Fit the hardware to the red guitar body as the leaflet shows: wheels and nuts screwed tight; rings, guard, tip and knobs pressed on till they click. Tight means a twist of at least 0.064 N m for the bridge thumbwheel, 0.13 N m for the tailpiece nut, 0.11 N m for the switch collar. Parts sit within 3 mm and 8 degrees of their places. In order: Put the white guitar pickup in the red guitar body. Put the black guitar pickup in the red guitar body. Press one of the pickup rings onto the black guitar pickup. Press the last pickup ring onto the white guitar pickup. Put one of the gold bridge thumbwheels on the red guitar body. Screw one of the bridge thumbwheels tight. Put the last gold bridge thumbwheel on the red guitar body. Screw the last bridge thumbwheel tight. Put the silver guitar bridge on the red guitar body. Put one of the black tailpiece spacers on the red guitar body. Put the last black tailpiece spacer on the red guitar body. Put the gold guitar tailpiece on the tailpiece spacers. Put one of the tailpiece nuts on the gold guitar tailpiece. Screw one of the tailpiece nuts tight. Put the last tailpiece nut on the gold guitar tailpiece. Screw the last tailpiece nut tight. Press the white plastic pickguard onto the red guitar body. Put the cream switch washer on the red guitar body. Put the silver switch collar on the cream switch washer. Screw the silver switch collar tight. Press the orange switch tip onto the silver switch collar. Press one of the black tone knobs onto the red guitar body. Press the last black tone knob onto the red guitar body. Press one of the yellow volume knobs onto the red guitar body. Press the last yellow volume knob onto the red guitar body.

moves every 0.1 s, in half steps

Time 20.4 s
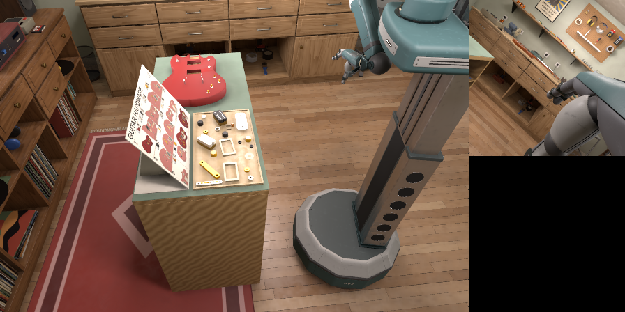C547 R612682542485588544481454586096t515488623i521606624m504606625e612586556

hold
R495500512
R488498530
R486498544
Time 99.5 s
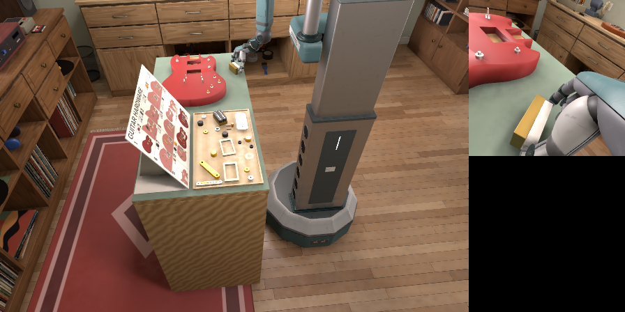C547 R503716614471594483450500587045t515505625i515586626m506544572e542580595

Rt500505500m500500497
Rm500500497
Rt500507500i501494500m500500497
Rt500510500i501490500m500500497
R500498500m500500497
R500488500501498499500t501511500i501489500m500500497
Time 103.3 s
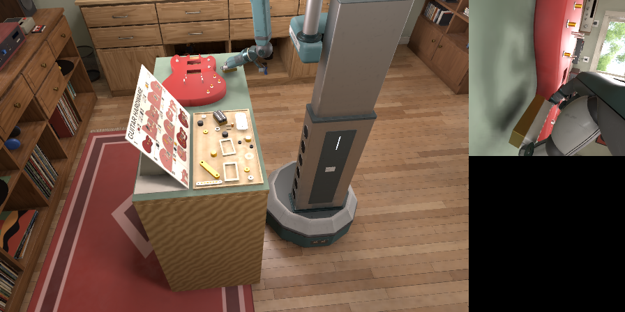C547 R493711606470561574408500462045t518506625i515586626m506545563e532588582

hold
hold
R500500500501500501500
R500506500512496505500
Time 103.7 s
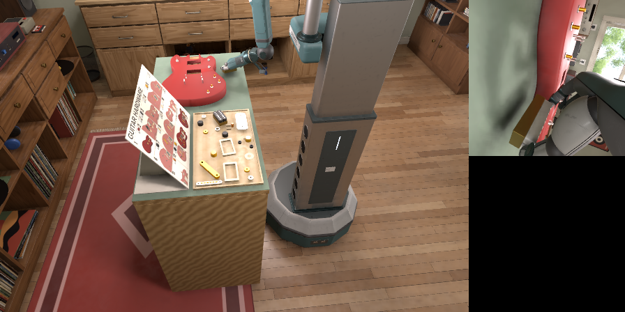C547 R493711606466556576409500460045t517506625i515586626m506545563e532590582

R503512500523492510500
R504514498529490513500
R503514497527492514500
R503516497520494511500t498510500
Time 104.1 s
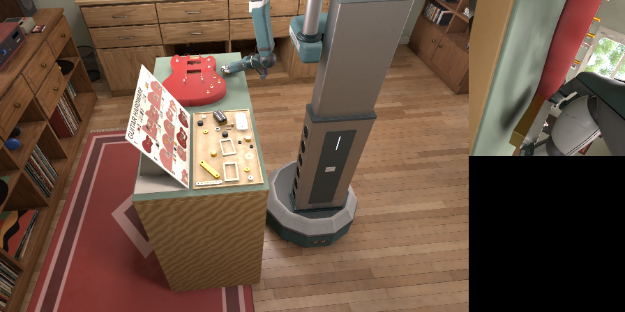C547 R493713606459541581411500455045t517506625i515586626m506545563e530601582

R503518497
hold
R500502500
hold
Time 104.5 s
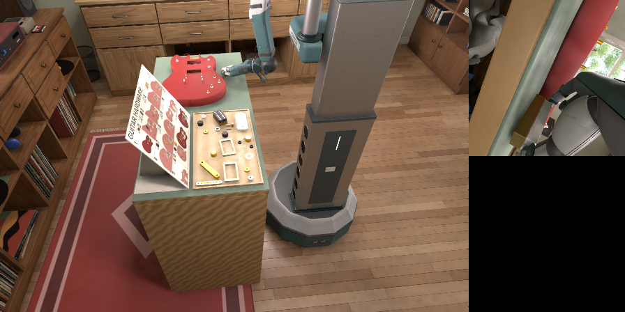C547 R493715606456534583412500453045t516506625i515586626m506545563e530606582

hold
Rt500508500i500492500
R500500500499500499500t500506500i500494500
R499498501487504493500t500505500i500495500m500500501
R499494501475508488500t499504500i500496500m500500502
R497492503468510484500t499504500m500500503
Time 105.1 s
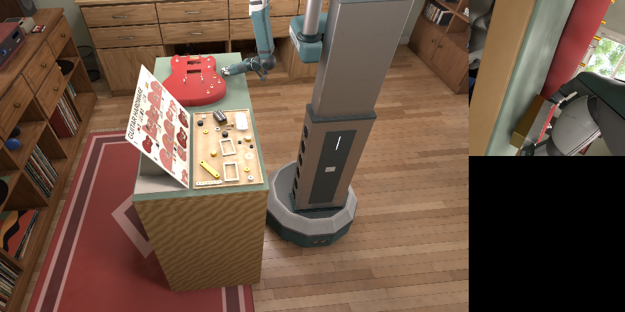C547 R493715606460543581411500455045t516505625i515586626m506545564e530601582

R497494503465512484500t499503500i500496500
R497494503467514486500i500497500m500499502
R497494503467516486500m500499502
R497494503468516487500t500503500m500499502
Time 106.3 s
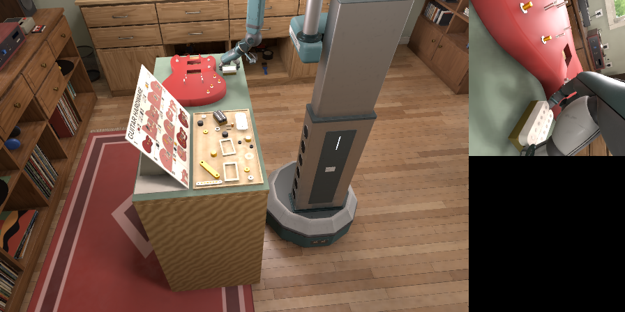C547 R493715607498591541400500495045t515505624i515587626m506544570e536578583

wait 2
Rt499504500i500496500
Rt500508500i501492500m500500499
Rt500510500i501490500m500500497
hold
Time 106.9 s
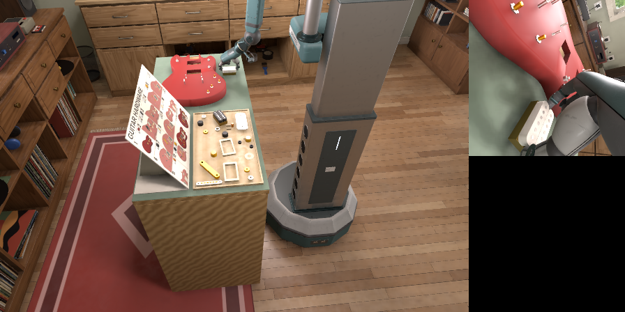C547 R493715607500592539400500498044t515505624i515586626m506544568e536578583

Rt500510500m500500497
Rm500500497
R503496500m500500497
R500478500
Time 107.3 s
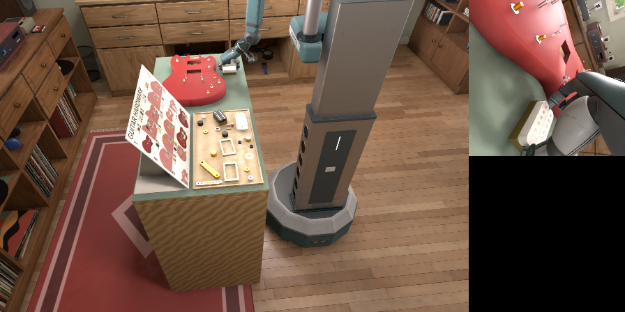C547 R493714607500592539400500498044t515506624i515586626m506544564e536578583

R496458502m500501498
R480438504
R462428509500498500500
R437436515
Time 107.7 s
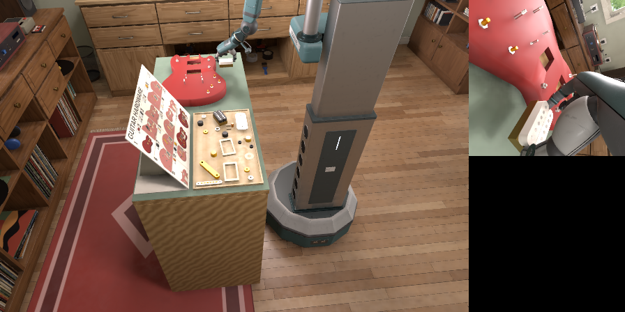C547 R489703607499592539400500497045t515506624i515586626m506545563e539568581

R417452522500498500500
R406472522500496500500
R403484522
R403494522499498501500
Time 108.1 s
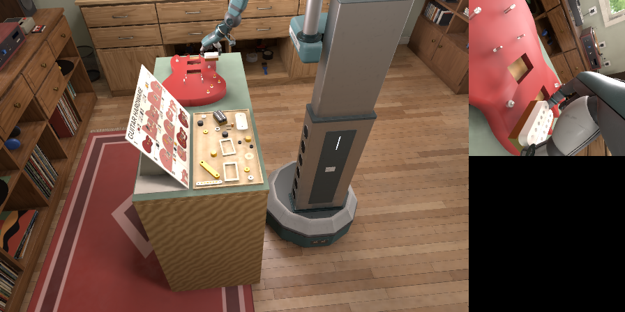C547 R468696613499592538400501495045t515506624i515586626m506545563e538569579

R402496524499498501500
R406504519
R416510518
R440518512501498501500
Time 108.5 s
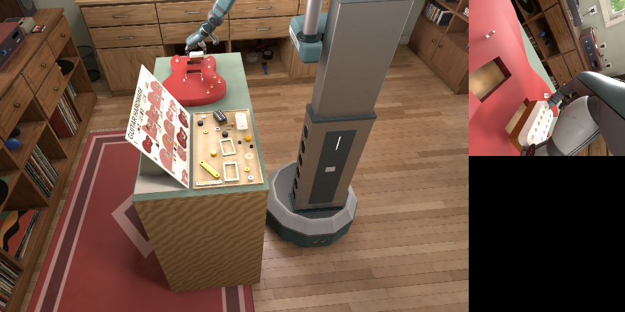C547 R450698617498593537400501494045t515506624i515586626m506545563e534580580

R463520507501498501500
R485514502
R496504499
hold
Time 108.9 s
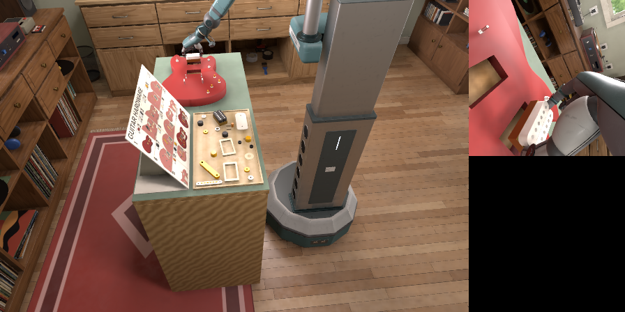C547 R446700618498593538400500493045t515506624i515586626m506545563e532586580

hold
hold
R501508501499502501500
R501516501
R503522500500502503500
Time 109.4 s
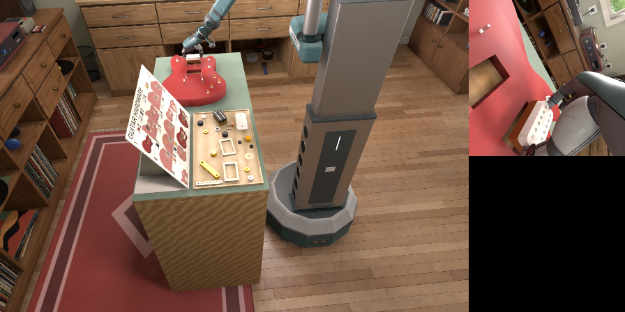C547 R447702618497593537400500494045t515506624i515586626m506545563e532587580

R503520500
R503514500t502510500
hold
hold
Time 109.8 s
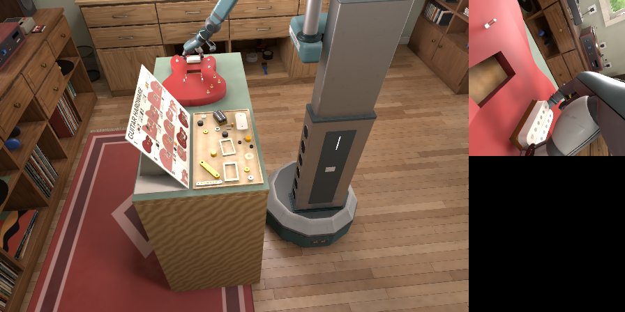C547 R447705618497593537400499495045t516506624i515586626m506545563e531589580

hold
R500504500
R500512500
R500516500
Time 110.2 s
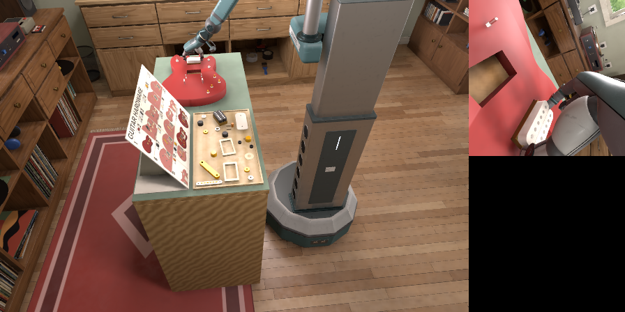C547 R447706618497593537400499495045t517506624i515586626m506545563e531591580

R500514500t499510500
hold
hold
hold
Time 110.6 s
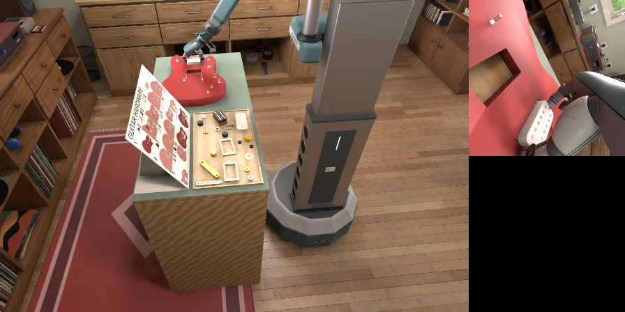C547 R447708618497593537400499495045t516506624i516586626m506545563e531592581

R500502500t501507500i500493500
Rt500502500i500498500
Rt500499500i500501500
Rt500497500i500503500
Rt500495500i500505500
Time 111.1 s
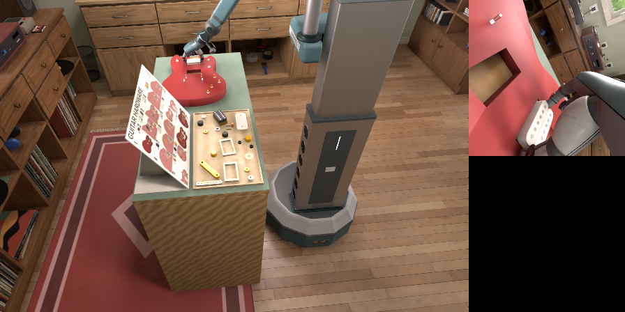C547 R447708618497593537400499495048t516504624i516589626m506545563e531592581

Rt500492500i500508500m500499505
Rt500492500i500506500m500498507
Rt500493500m500498508
Rm500500506
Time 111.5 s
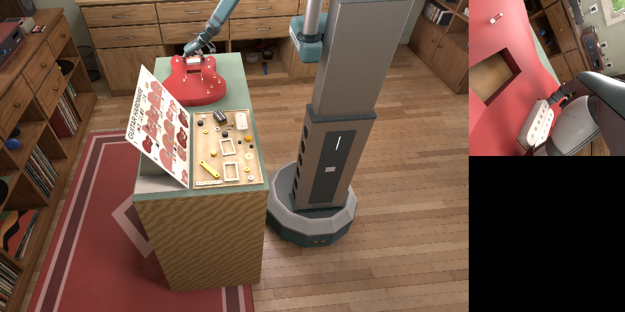C547 R447708618497593537400499495059t515495624i516595626m506542570e531592581

R500500500t500499500m500501504
Rt500503500m500501503
Rt500504500
Rt500504500
hold
Rt501503500
R501498499
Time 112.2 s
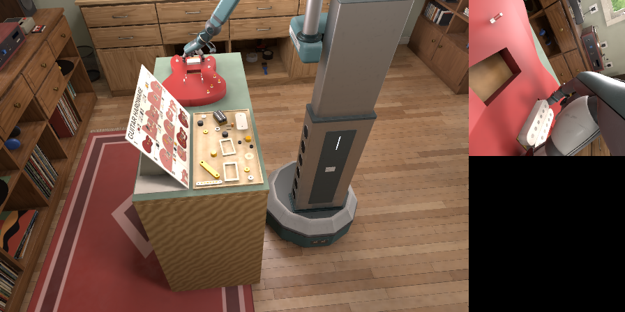C547 R447708618497593537400499495057t515498624i516595626m506544574e531592581

R501482499
R508464497t501500500
R532452486t500499500
R561456472501498499500
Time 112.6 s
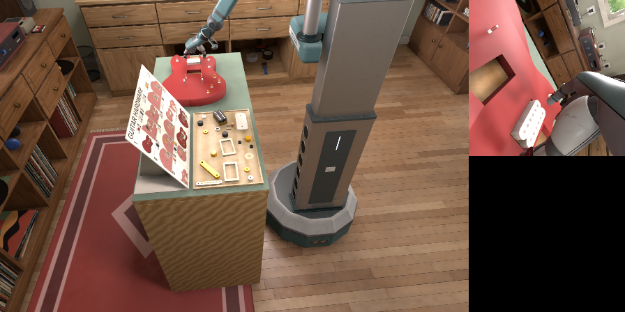C547 R451701616496593538400498494055t515499624i516595626m506544574e532585580

R579464464500498497500
R586474463
R582482467
R572486472
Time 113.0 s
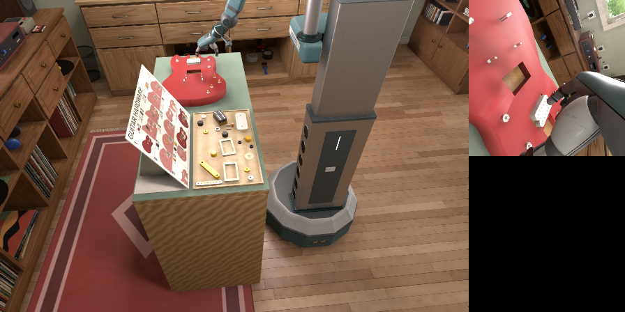C547 R467696609497593538400499494056t515499624i516595626m506544574e537570578

R556490478
R538494486
hold
R506500500
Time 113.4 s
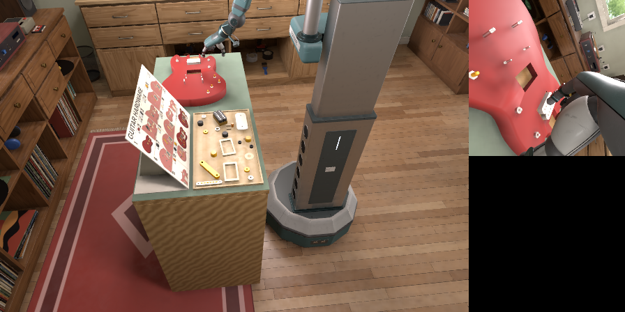C547 R474695606497593538400499494056t515499624i516595626m506544574e539565577

R501500501499500499500
hold
hold
R500500500 B499500500
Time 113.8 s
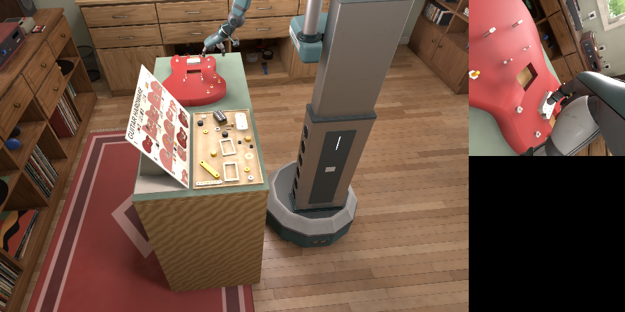C547 R474695606498593537400500494056t515499624i516595626m506544574e539565577

B492500500
B480500501
B465500501
B452500501
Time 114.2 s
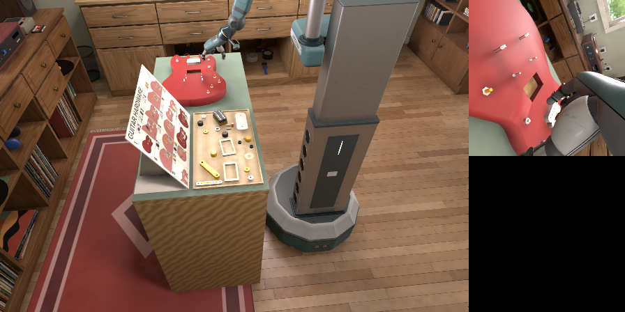C547 R474695596498593537400500494056t515499624i516595626m506544574e540565569

B443500501
B438500502
B438500502
B440500502
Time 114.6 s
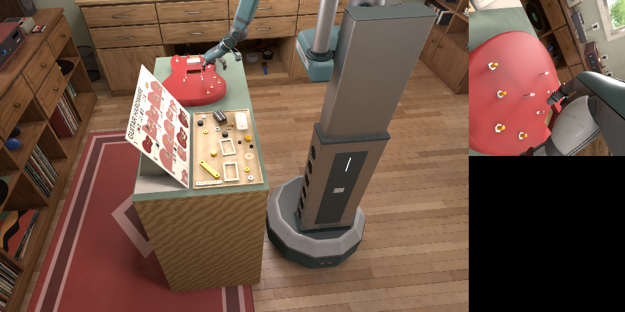C547 R476695570497593537400500493056t515499624i516595626m506544574e541565545

B447500501
B458500501
B472500501
B487500501
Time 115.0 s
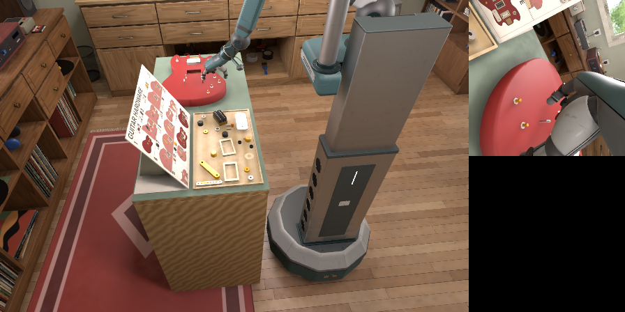C547 R477695554497593538400500493056t515499624i516595626m506544574e542565526

B497500503
B501500508
B501500516
B501500524
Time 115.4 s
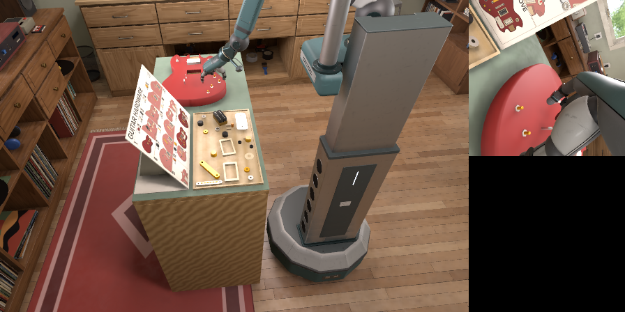C547 R475695550496593537401500490056t515499624i516595626m506544574e542565524

R500500497 B500500531
R500500500 B500500538
B500500544
R500498497 B500500550
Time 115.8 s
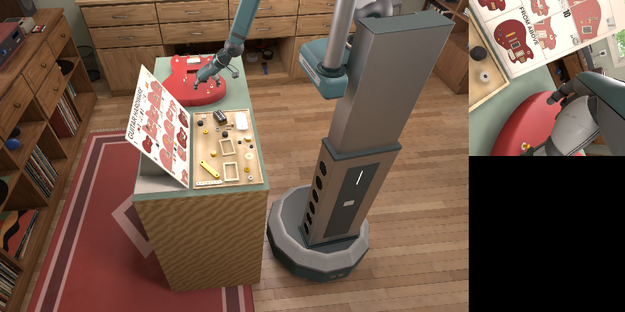C547 R468695534492593536402500479056t515499624i516595626m506544574e538565516

B500500556
B500500562
B500500567
R500500500 B500500571
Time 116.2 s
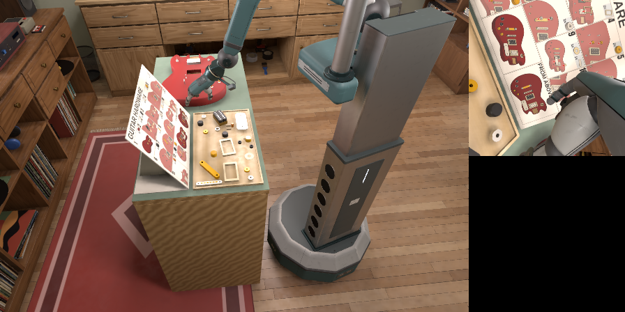C547 R461695507486593534408500461056t515499624i516595626m506544574e533565503

B500500576
R501500499 B500500580
R501500499 B500500583
B500500585
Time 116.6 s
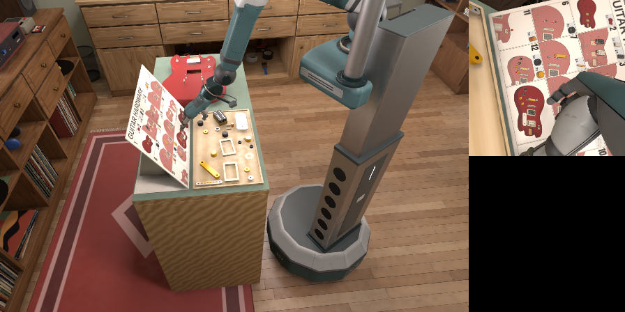C547 R460695471478593530419500441056t515499624i516595626m506544574e530565484

B500500587
B500500588
B500500589
B500500589
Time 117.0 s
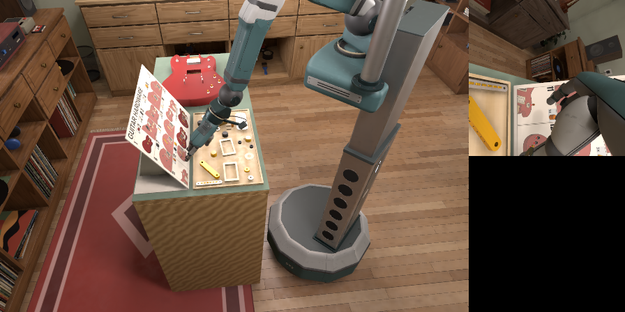C547 R467695433471593524437500423056t515499624i516595626m506544574e532565463

B500500589
B500500588
B500500587
B500500585
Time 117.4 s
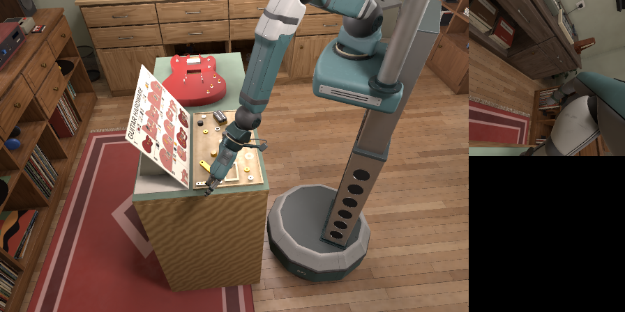C547 R484695398466593516458500409056t515499624i516595626m506544574e540565444

B500500582
B500500578
B500500574
B500500570
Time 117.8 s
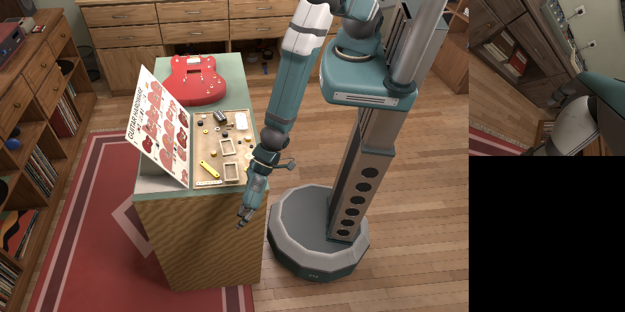C547 R506695372464593508479500402056t515499624i516595626m506544574e550565428

B500500565
B500500559
B500500554
R499500501 B500500548
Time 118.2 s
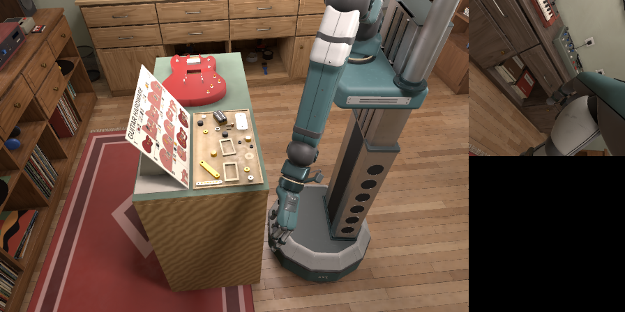C547 R526695355463593502496500400056t515499624i516595626m506544574e561565418

B500500542
B500500535
B500500528
B500500521
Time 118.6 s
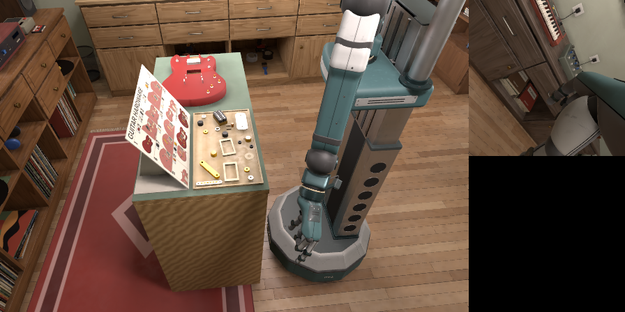C547 R538695348463593498505500400056t515499624i516595626m506544574e568565413

R499500501 B500500514
hold
hold
R499498501
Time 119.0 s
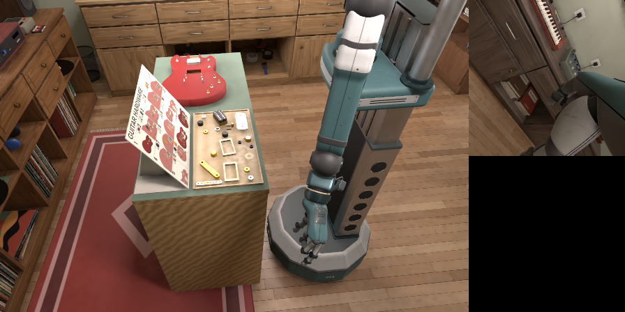C547 R540695347463593497507500400056t515499624i516595626m506544574e569565412

hold
hold
hold
R491500522500508494500t500499500
R481502547501518490500
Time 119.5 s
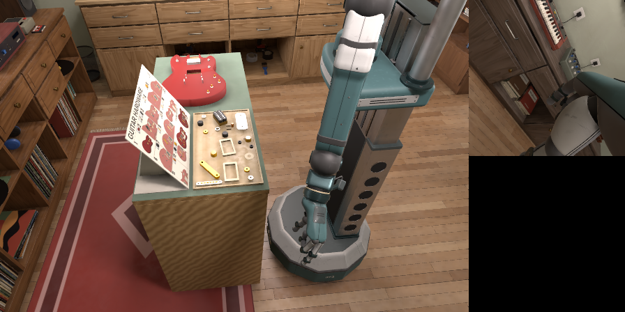C547 R540695348464593498505500400056t515498624i516595626m506544574e569565413

R473504568499526486500
R469504578498532485500
R468504582498534485500
R465504582498534485500
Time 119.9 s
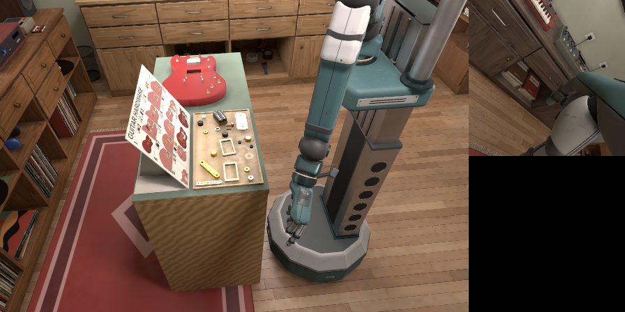C547 R535696363474597504484499401057t515498624i516595626m506544574e564561417

R465504582498534485500
R465504582497536486500
R466506581497536486500
R466504581495536487500
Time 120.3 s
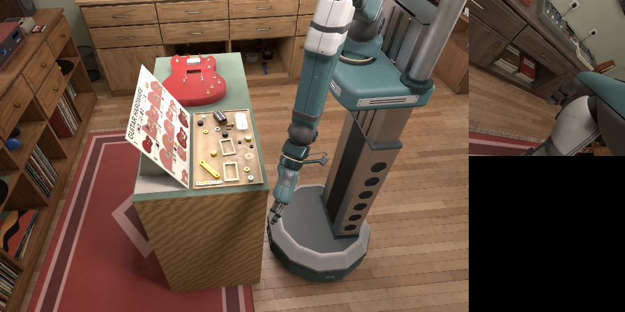C547 R529697378485599506462500407057t515498624i516595626m506544574e557559423

R468504579494534489500
R468504576494534489500
R468506576494536489500
R469506578493536490500
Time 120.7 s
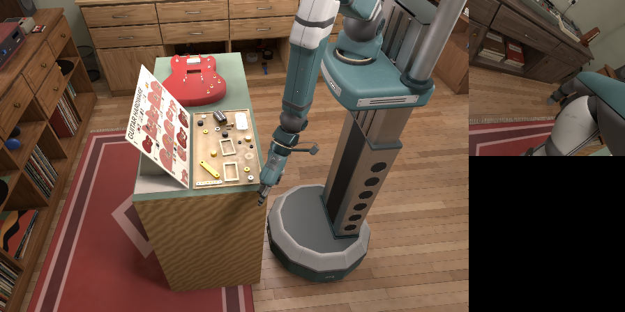C547 R524698393495600504440500420057t515498624i516595626m506544574e550558429

R470504576491536492500
R470504576491536492500
R472504575491536492500
R472506575493536493500
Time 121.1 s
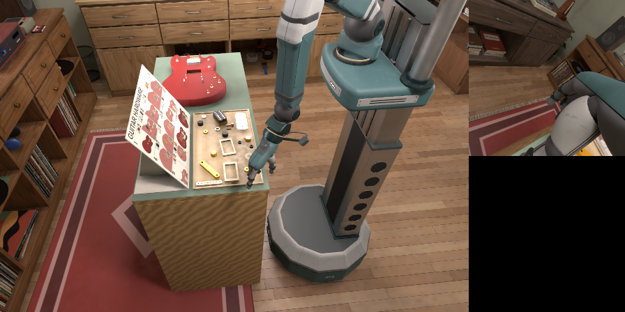C547 R518699410502600497420500440057t515498624i516595626m506544574e543558436

R473506573491536495500
R473504573491536495500
R475504572490536496500
R475504572490536496500
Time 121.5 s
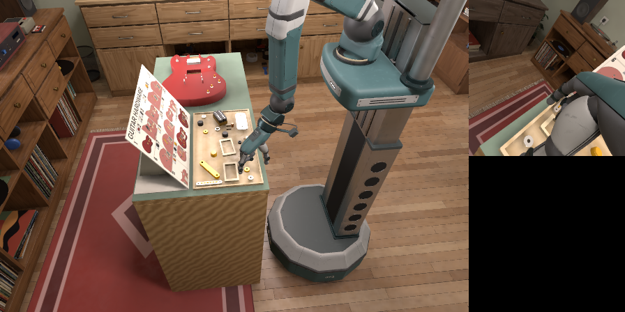C547 R513700424505599489407500463057t515498624i516595626m506544574e537560444

R475506572489536498500
R476506570489536498500
R477506572490534499500
R476504570490536499500
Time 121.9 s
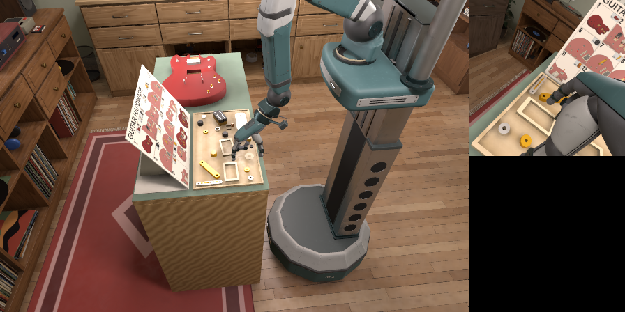C547 R508701437502598480401500487057t515498624i516595626m506544574e530562453

R477504572489536500500
R477504572489536500500
R479506570489536500500
R479506570487536502500
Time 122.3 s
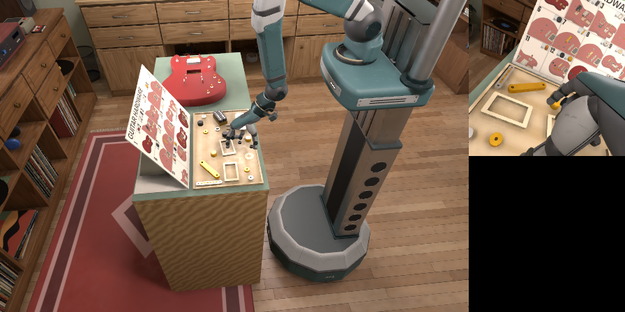C547 R503702451497596471401500513057t515498624i516595626m506544574e526564464

R480504572487536505500
R480504572487536505500
R479506573487534505500
R479506573487534505500
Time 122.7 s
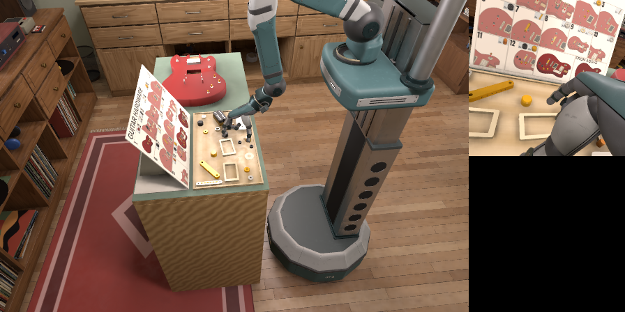C547 R499702465485592464407500538057t515498624i516595626m506544574e522568475

R480506572488534508500
R480506572486534509500
R480508574486534509500
R480506574488534510500
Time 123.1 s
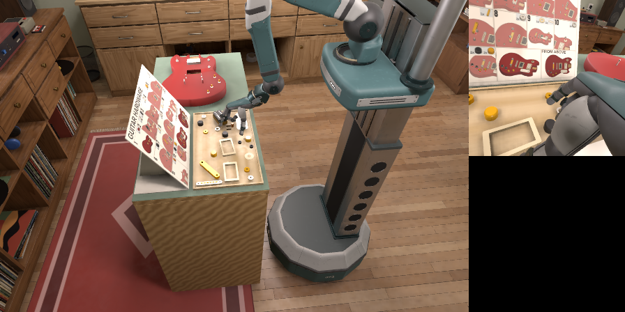C547 R494704479471587461419500559057t515498624i516595626m506544574e520572486

R480506574486534512500
R480506574486534515500
R480508574486532515500
R479508576488532516500
